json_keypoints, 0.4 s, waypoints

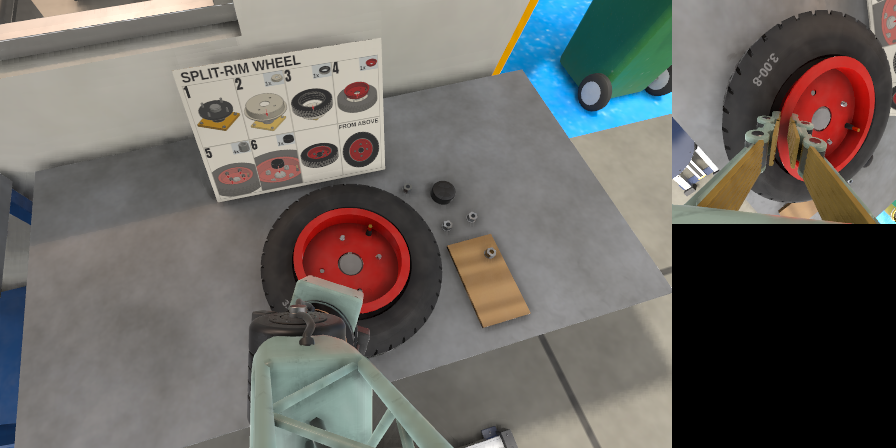R 567 -120 923, 25 -28 -93, 60 -71 38, 12. Base. Camera 450 -39 1575, 35 -23 -91, -52 -85 1
{"arm": {"points": [536.9, -85.7, 1034.5, 557.6, -108.4, 917.4, 576.7, -130.9, 929.5]}, "base": [0.0, 0.0, 0.000]}

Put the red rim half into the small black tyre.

{"arm": {"points": [536.3, -84.6, 1035.9, 551.5, -101.7, 915.8, 579.7, -134.9, 933.2]}, "base": [0.0, -0.1, 0.000]}
